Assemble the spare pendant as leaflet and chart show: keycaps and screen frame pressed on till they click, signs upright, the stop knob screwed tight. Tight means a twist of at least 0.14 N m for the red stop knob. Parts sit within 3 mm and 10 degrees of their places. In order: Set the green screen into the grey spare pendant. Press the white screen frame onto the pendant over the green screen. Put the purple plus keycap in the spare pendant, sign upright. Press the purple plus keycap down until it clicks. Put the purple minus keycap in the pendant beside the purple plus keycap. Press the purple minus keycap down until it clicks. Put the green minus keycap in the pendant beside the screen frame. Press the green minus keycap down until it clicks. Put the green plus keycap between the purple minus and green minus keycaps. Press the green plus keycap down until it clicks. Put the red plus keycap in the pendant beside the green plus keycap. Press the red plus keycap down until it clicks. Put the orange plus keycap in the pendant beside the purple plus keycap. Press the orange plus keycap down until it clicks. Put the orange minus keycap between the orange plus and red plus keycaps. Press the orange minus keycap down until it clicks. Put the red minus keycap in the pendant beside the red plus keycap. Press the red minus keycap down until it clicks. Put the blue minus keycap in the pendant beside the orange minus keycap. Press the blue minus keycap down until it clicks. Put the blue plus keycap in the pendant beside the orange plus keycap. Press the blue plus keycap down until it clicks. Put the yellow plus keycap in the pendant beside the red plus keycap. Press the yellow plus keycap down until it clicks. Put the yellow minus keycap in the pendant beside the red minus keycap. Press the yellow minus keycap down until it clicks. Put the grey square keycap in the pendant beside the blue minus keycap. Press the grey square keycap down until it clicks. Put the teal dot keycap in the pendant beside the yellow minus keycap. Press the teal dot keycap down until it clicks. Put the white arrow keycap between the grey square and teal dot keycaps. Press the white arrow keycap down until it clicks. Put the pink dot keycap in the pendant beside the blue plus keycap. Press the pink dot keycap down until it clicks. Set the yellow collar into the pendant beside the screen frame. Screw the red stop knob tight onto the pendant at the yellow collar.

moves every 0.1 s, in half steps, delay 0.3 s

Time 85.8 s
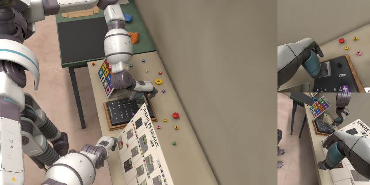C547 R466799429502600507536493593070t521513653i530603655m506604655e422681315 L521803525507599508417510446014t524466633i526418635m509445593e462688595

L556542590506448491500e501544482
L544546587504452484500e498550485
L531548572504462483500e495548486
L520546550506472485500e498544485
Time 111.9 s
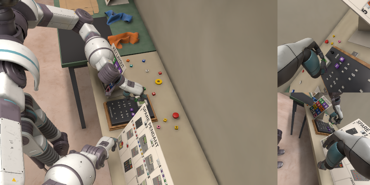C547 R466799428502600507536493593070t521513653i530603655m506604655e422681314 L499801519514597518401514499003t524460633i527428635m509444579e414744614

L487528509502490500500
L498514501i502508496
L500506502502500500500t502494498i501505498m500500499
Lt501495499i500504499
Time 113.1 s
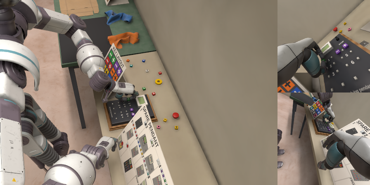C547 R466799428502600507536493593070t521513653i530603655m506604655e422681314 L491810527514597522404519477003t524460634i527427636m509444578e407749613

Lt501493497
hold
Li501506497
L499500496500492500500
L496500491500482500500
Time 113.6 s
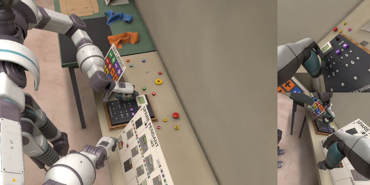C547 R466799428502600507536493593070t521513653i530603655m506604655e422681314 L491810527514597522404519478003t524460634i527428636m509444578e407749613

L498502491500482500500t501492496i501507496
L502504499
L505506505
L504508507
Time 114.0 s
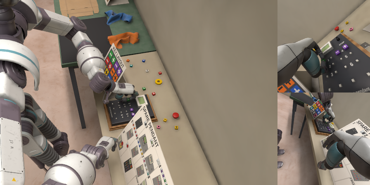C547 R466799428502600507536493593070t521513653i530603655m506604655e422681314 L491810526512597522407519469003t524460634i527428636m509444578e408753609

L503508505
L501506502
L501504502
L503504503
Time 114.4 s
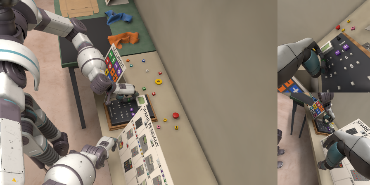C547 R466799428502600507536493593070t521513653i530603655m506604655e422681314 L491811527512597523407519468003t524460634i527428636m509444578e408753609

hold
Lt502490496i502508496
Lt502488495i502509495
hold
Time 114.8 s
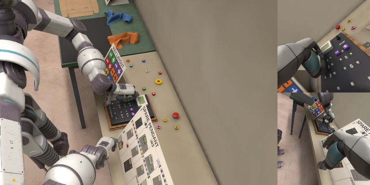C547 R466799428502600507536493593070t521513653i530603655m506604655e422681314 L492812527512597523407519468003t524460633i527428635m509444578e408753609

hold
L500500500t502489495
Lt502490496i501508496
L500502500t500496499i500504499
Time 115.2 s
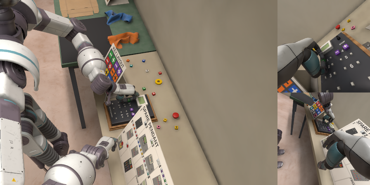C547 R466799428502600507536493593070t521513653i530603655m506604655e422681314 L492812527512597523407519468003t524460634i527428635m509444578e408753609

Lt500501500i500499500
hold
L500500500t500502500
L500494500i500499500
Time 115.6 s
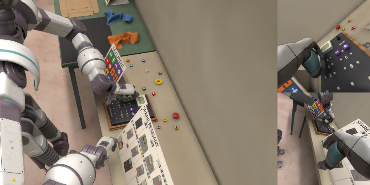C547 R466799428502600507536493593070t521513653i530603655m506604655e422681314 L492812527512597523407519468003t524460634i527428636m509444578e408753609

L500490500t500503500i500497500e505492505
L501486502499500498500t500505500i499493500m500501503
L503484503497500497500t500503500m500501507
L511490507488500497500t500501500m500499509
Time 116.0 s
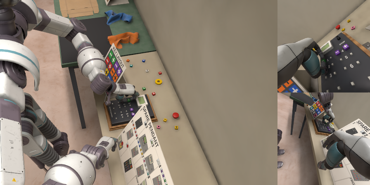C547 R466799428502600507536493593070t521513653i530603655m506604655e423681314 L491811527512597523407519468006t524462634i527426635m509444578e408753609

L517496513481500493500t500499500m500500508
L521502516479500493500m500500507
L517504513481500493500m500501505
L512506509487500495500m500500504
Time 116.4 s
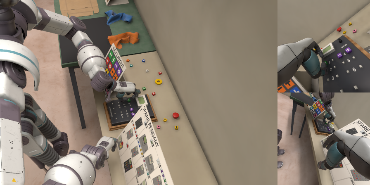C547 R466799428502600507536493593070t521513653i530603655m506604655e422681314 L494809528515598516408519467012t524465633i526420635m509445587e406751612

L505512503
L502516500e498500501
L500518500
L500518502
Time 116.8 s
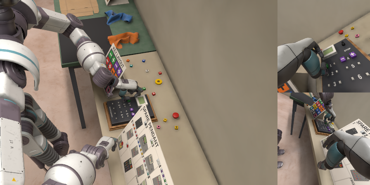C547 R466799428502600507536493593070t521513653i530603655m506604655e422681314 L497810529518598507408519465011t524464633i526420635m509445593e402750615

Lt501501501
L501516502t502501502
hold
Lt502501503i499499501
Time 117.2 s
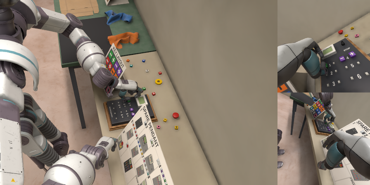C547 R465799428502600507536493593070t521513653i530603655m506604655e422681314 L496811529518598506408519465010t523463632i526420635m509445593e402749615

L501504502
L501490502t502503504i499498501
L504478501
L502470499502502499500t501503502
L502454492506518500500t499500499e514470518
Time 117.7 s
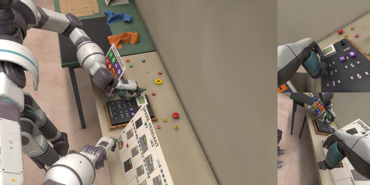C547 R465799428502600507536493593070t521513653i530603655m506604655e422681315 L496811529518598506408519465009t524462632i526420635m509445593e402749615

L506436485509536498500i500500499e521450532
L513432481511552499500t499499498e518434542
L516446479510562501500e511428546
L518456484506568500500e504418550
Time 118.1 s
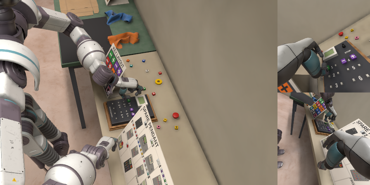C547 R466799428502600507536493593070t521513653i530603655m506604655e423681314 L497805529519598507407520470013t525466635i526418636m509445593e403747617

L519466490501572502500e501414554
L519474497499572504500e506408551
L522478501499572506500e516400543
L523484508497564505500
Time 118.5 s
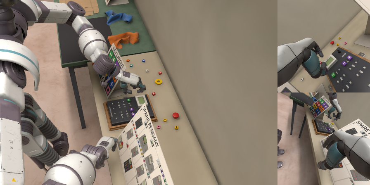C547 R466799428502600507536493593070t521513653i530603655m506604655e422681314 L500792524523597506404522517012t524465633i526418635m509445593e407729628

L521490514494554507500e522420520
L517498513494548509500e528428511
L517498515496540507500e538424505
L516500518497530505500
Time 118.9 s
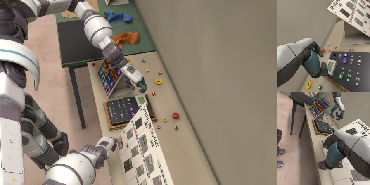C547 R466799428503600507536493593070t521513653i530603655m506604655e422681314 L505788524520598496422518559012t524465633i526418635m509445593e411711635

L514508520496524507500
L513510522498524508500
L515508522499524506500e527466490
L515510522499524506500e508510494
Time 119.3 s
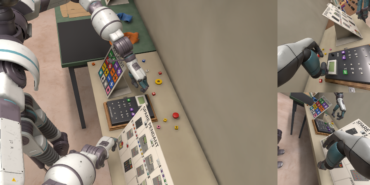C547 R466799428502600507536493593070t521513653i530603655m506604655e423681314 L507789527515598490439517577012t524465633i526418635m509445593e418697635

L517524537496524509500e489554495
L521538555495526511500
L524548570493524511500
L523560580493518513500
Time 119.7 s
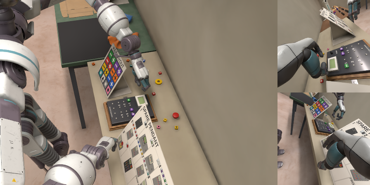C547 R466799428502600507536493593070t521513653i530603655m506604655e422681314 L510791532509599487452516586012t524465633i526418635m509445593e420697634

L521572590493510513500
L520576592493502513500
L518574583493496511500
L513566565494494507500
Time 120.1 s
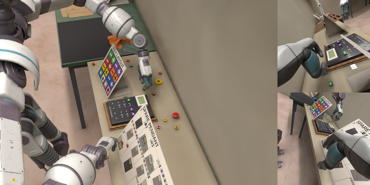C547 R466799428502600507536493593070t521513653i530603655m506604655e422681314 L514801547498598482464517592012t524465633i526418635m509445593e419711630

L507554547497496505500
L504534526
L502518509502498500500
L501506502
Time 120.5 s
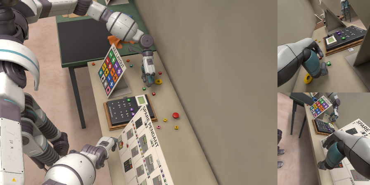C547 R466799428502600507536493593070t521513653i530603655m506604655e422681314 L517816562492597476461520590012t524465633i526418635m509445593e419721626

hold
hold
hold
hold
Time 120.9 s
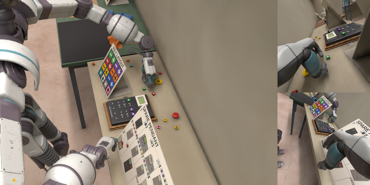C547 R466799428502600507536493593070t521513653i530603655m506604655e422681314 L517819564491597476460519590012t524465633i526418635m509445593e419722625

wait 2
L500490500500502500500t500502500i500499500
L499478498500508498500
L502472492504528493500e522480495
L502476484507548487500e541482484
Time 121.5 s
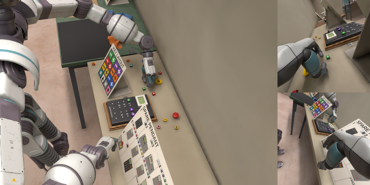C547 R466799428502600507536493593070t521513653i530603655m506604655e422681314 L517819564491597476460519590012t524465633i526418635m509445593e419722625

L503486480509562482500e551490471
L501498480508566477500e548498467
L501502482505566472500e539502469
L498504483500566469500e529506474
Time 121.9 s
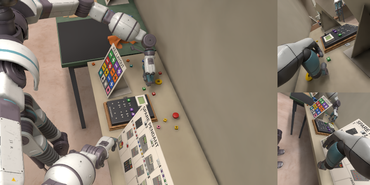C547 R466799428502600507536493593070t521513653i530603655m506604655e422681314 L518814563493598481484518597014t524466633i526417635m509445593e425719623

L495504488492562465500e514510485
L496498491485558461500e501514494
L493500496478556464500e498518493
L490508498474554471500e504526483
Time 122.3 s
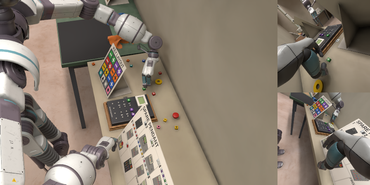C547 R466799428502600507536493593070t521513653i530603655m506604655e422681314 L518814559506598483532514594015t524466633i526417635m509445593e430720618

L492518498476546480500e513528472
L495524497481536487500e520524468
L497524497489520493500
L499518498496508499500
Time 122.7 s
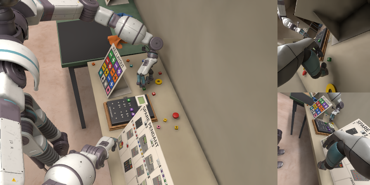C547 R466799428502600507536493593070t521513653i530603655m506604655e422681314 L517814558519591462569515571015t524466633i526417635m509445593e430725616

hold
hold
hold
hold
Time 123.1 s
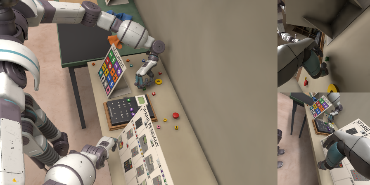C547 R466799428502600507536493593070t521513653i530603655m506604655e422681314 L516818557518587453578516560015t524466633i526417635m509445593e432727612

hold
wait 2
L489504501500506500500
L479506501498512500500
L483508502
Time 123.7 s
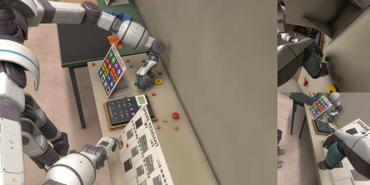C547 R466799428502600507536493593070t521513653i530603655m506604655e422681314 L516818557517587454578516560015t524466633i526417635m509445593e433727612

L494508500500504500500
L500508500
L500510498
L500510500
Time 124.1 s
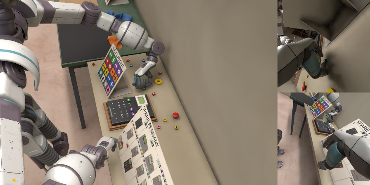C547 R466799428502600507536493593070t521513653i530603655m506604655e422681314 L513820557515587452581517556015t524466633i526417635m509445593e432728612

L500508500
hold
hold
hold
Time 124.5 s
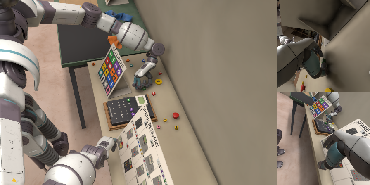C547 R466799428502600507536493593070t521513653i530603655m506604655e422681314 L513822557515587452581517556014t524466633i526417635m509445593e433729611

hold
L500502498t500497500i500503500
Lt501496501i501504501
L499500496i501504501
L499500498i501505500
Lt500498500i500505500
Li500505500
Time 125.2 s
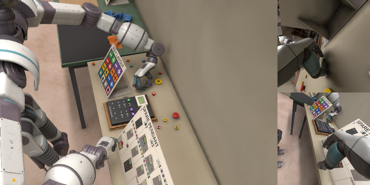C547 R466799428502600507536493593070t521513653i530603655m506604655e422681314 L513822557515587453581516556010t523463633i526420635m509445593e433729611

Lt500498500i500505500
Lt501500500i500501500
Lt501498499i501503498m500500499
Lt501494497i501506496m500501496
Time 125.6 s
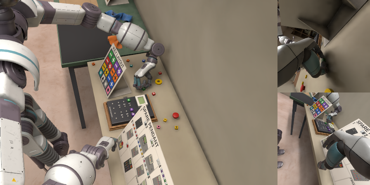C547 R466799428502600507536493593070t521513653i530603655m506604655e422681314 L513822557515587452581516556005t524461633i527426636m509445593e433729611

Lt501491496i502509495
Lt501494497i501507497m500500496
Lt500496499i501505499m500500496
L500494500t500497499m500500496
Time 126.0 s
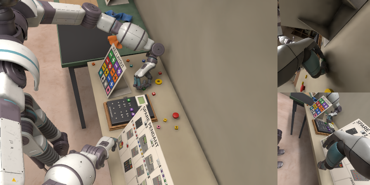C547 R466799428502600507536493593070t521513653i530603655m506604655e422681314 L513822557515587452581517556003t524460633i527427635m509446591e433729611

L500488500m500500496
L500480500500498500500m500500496
L501468496500494500500
L505438489501480502500t500496499m500500496e476468539
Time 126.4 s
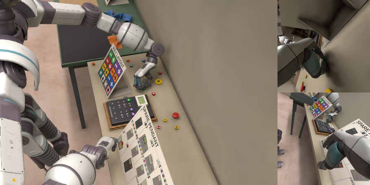C547 R466799428502600507536493593070t521513653i530603655m506604655e422681314 L513821557515587452581517556003t524460633i527427636m509446586e432728612

L508410477503464503500e461454558
L509398465505448503500t500495498i501505497m500499497e444452566
L505404456505438505500t500494498i501506497e436458566
L503412449503430505500t500493497i501507496m500499499e435460560
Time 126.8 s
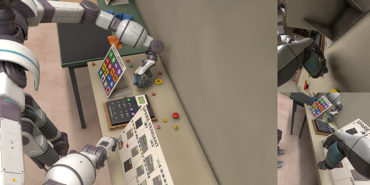C547 R466799428502600507536493593070t521513653i530603655m506604655e422681314 L514812555519587455575516564003t524461633i527428636m509446581e428722619

L500426444501428504500t500492497e439460553
L497440446497430503500t501491496i502508495e449462541
L492456449495436503500i502509495e463462532
L491468454496446501500t501490496i502510495e480456524
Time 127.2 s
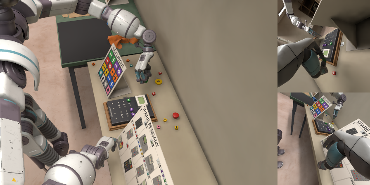C547 R466799428502600507536493593070t521513653i530603655m506604655e422681314 L516793546532590472540514591004t524460633i527428636m509445579e416713631

L490480465496458499500e496454517
L492488473496468499500e503458511
L493494478498472500500e509464506
L493492478498474500500e508472502
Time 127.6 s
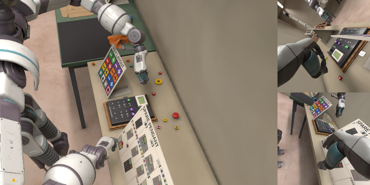C547 R466799428502600507536493593070t521513653i530603655m506604655e422681314 L515784537539591486498516599003t525460633i527428635m509444579e412704636

L489494477498474500500e500494500
L488496474498472500500t500491497i501509496e486532499
L488498474500470500500i501510495
L492500475500470500500t500490496
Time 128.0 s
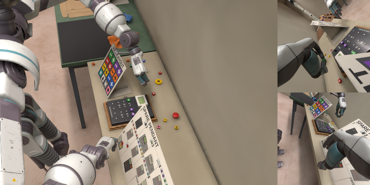C547 R466799428502600507536493593070t521513653i530603655m506604655e422681314 L514783533541591493479517596003t525460633i527428635m509444579e413698637

L493498478499468498500t501490496
L491500477499466498500
L486506472500458498500
L482512465501448496500
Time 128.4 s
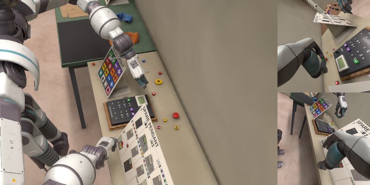C547 R466799428502600507536493593070t521513653i530603655m506604655e422681314 L512782529541591500462517591003t524460633i527428636m509444579e410708636

L476520463503438497500e491620438
L472528464503430495500e502624420
L469538467505424495500
L463552474509422496500
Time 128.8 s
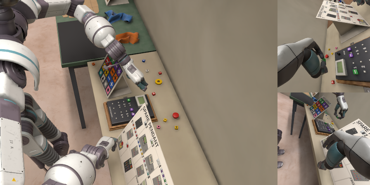C547 R466799428502600507536493593070t521513653i530603655m506604655e422681314 L509784522540591513433518572003t524460633i527428636m509444579e406732627

L463558482511422499500
L463568491513426499500
L464572497512432501500
L469568500512446503500
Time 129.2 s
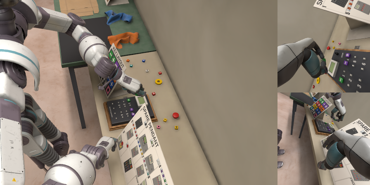C547 R466799428502600507536493593070t521513653i530603655m506604655e423681314 L503791518531590531409519536003t524460633i527428636m509444579e406751612

L479558503510462502500
L489538503508480502500
L494522500
Lt500491496
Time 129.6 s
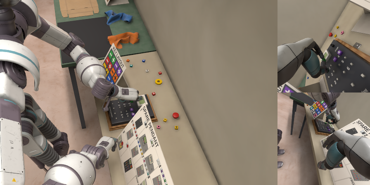C547 R466799428502600507536493593070t521513653i530603655m506604655e423681314 L495804518512588546402518492003t524460633i527428636m509444579e405769591

Lt500494498i501507497
Lt500496498i501505497
hold
hold
